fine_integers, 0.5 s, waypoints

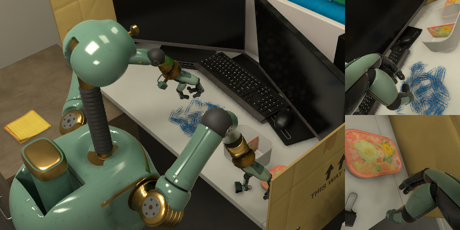R 405 -177 811, -16 2 -99, 47 -88 -10, 46, tips 13 11 105, 18 69 105, 3 69 105. L 475 185 902, 0 0 -100, -88 47 0, 4, tips 15 -28 91, 15 -51 92, 6 -36 62. Camera -259 -736 1888, 43 61 -67, 77 -63 -8
40549,-17701,81081,-29751,-7599,2285,4575,1278,1059,10450,1766,6915,10548,346,6873,10515,47513,18518,90164,16225,-26896,29,368,1479,-2751,9065,1546,-5122,9197,551,-3636,6226

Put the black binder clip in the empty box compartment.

40584,-15074,82095,-26336,-15343,809,4593,1284,1070,10460,1770,6930,10557,347,6860,10516,47521,18545,90143,16225,-26889,30,354,1470,-2729,9061,1544,-5123,9192,552,-3636,6209
